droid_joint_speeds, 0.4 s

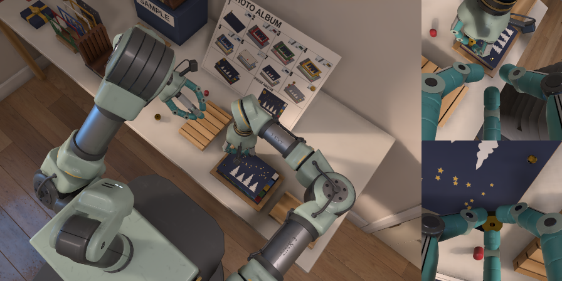R joints 91 10 -93 94 -123 106 142, 469 21 856, 0 0 -100, 2 100 0, 13, tips 0 -14 145, 14 6 145, -13 8 146. L joints 145 -16 143 127 44 104 140, 409 140 1035, 17 -73 -67, -38 -67 63, 19, tips 0 18 147, 15 -9 147, -15 -9 147. Torso joints 279. Base. Camera 84 -161 1802, 33 26 -91, 65 -76 2

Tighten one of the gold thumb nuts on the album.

[0.11, -0.02, -0.16, -0.02, 0.20, -0.20, -1.30, 0.76, 0.000, -0.022, 0.003, 0.017, 0.013, 0.003, -0.018, 0.010, 0.003, 0.00, 0.00, 0.00, 0.00, 0.00, 0.00, 0.00, 0.86, 0.000, 0.000, 0.000, 0.000, 0.000, 0.000, 0.000, 0.000, 0.000, 0.000, 0.000, 0.000, 0.000]
